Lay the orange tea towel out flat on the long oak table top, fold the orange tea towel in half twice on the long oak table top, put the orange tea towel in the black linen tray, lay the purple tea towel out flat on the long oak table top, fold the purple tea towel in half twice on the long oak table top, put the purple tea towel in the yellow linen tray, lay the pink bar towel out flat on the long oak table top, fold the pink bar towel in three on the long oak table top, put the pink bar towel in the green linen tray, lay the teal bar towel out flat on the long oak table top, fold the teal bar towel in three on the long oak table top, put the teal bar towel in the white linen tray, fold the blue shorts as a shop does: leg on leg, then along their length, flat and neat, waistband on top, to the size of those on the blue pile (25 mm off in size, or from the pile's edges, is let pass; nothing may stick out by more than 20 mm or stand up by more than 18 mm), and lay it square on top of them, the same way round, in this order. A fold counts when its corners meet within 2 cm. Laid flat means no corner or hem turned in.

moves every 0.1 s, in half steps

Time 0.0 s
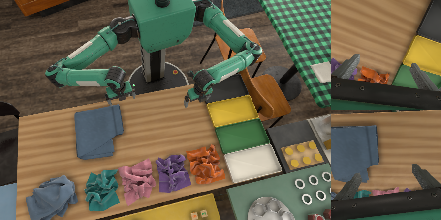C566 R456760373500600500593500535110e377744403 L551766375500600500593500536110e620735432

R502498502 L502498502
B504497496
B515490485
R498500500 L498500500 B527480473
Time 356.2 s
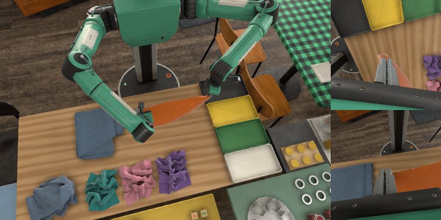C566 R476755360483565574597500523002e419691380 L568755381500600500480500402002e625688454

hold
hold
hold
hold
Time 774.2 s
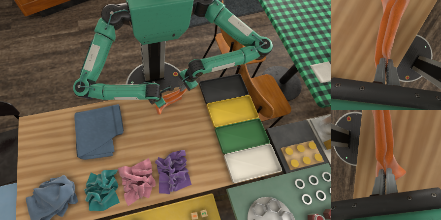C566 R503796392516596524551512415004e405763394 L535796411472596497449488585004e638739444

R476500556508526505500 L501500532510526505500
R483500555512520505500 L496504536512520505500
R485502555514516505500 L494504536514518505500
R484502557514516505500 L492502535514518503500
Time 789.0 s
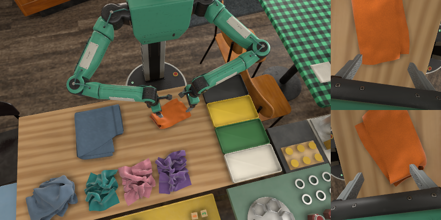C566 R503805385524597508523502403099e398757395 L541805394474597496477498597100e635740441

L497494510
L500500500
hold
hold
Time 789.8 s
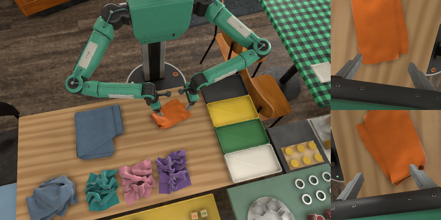C566 R503804386525597506523500403099e397757396 L540805395475597494477500597100e636739442

R505498509499506510493 L529486513503500490493
R511496515498514520500 L558474526504500480500
R516494518496516524493 L571468531504500476493e522456518
R514494517496516524500 L571470533506500477493
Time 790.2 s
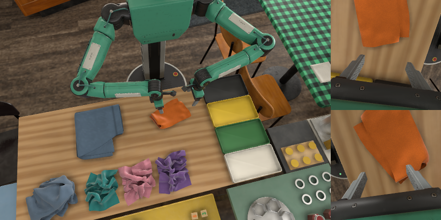C566 R505804388512599502514501401085e404756392 L552800399488599496477501597085e639734445

R512498517496516524493 L571468531506500477493
R514500517496516522500 L571466529506500478493
R529512529499520514493 L577464530505500486493
R546526543500524504500 L583462532503500494493
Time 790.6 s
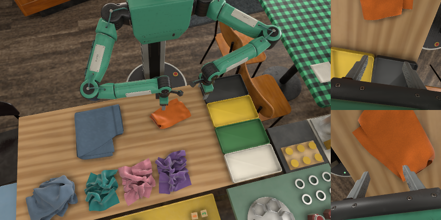C566 R510806393500600500500500400071e416757388 L568793405500600500477500597071e645727452

R556536548500526500493 L587462535500500498493
R556536546500526500500 L585462535500500500493
R556536546500526500493 L583464534502500500493
R558536548500526500500 L583466532500500498493
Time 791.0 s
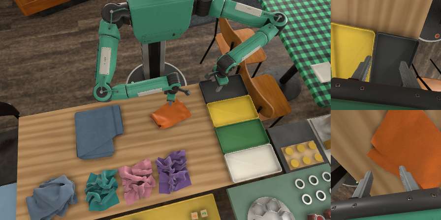C566 R523814403499600500480500402057e429765389 L587785412500600500477500597057e656723472

R556536546500526498493 L583464534500500498493
R550530541500526498500 L579464534500500498492e522484585
R531518527500516500493 L550476523
hold
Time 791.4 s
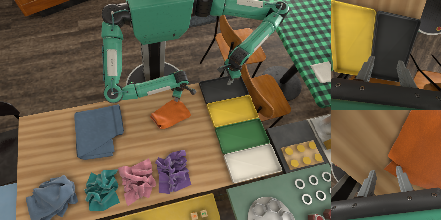C566 R532820410499600501466500406043e441773391 L601779418500600499477501597050e661721489

R498498500498500498493
hold
R498498502500500500493
L500498504
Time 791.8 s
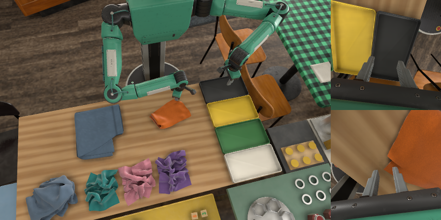C566 R532820410500600500466500406029e441772391 L601779418501600500477500597050e661721489

R498498502
hold
R496500502
R494500501 L496498502
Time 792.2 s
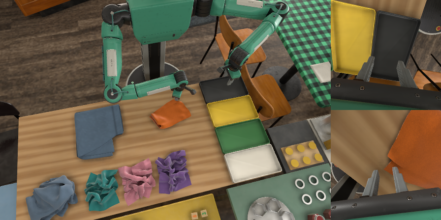C566 R531820410500600500466500406029e441772391 L601779418501600500477500597050e661721489

R496498502500500500503 L496498502
hold
R498498500
R498500500500500500496
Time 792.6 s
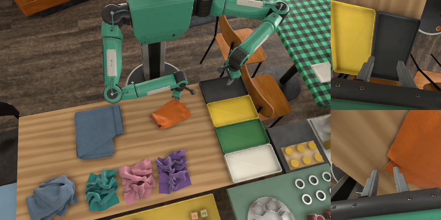C566 R531820410499600500466500406032e441772391 L601779418501600500477500597050e661721488

hold
R498498502
hold
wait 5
R496508502492500501500
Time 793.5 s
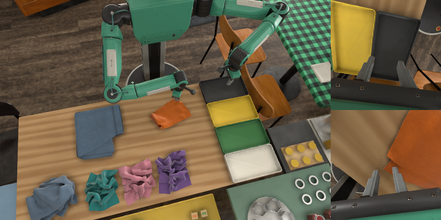C566 R531820410499600500466500406028e441772391 L601779418501600500477500597050e661721488

R496516502488498503500
R498518502490498501500
R498514502
R498514502
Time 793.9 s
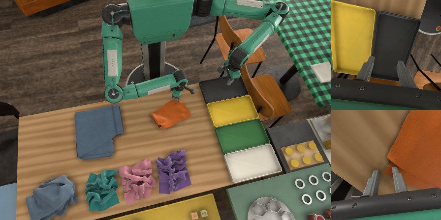C566 R531824410498600494467494406028e441773392 L601779418501600500477500597050e661721488

R498514500
hold
hold
hold
R498506500500500500497
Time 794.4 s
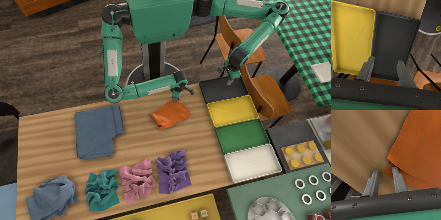C566 R531825410498600494467494406028e441774392 L601779418501600500477500597050e661721488

R496506498
R497504494
R497504492500500500497
R495504489
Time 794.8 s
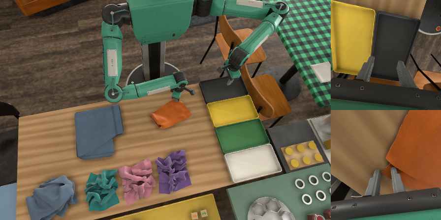C566 R531825409498600494467494406023e441773392 L601780418501600500477500597050e661721488

R495504493500500500497
R492504495
R494504495500500500497
R495504493
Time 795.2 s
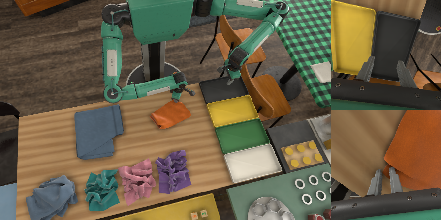C566 R530825407498600494467494406016e440773392 L601779418501600500477500597050e661721488

R494506495500500500497
R494506495
R494506499500502500497
hold
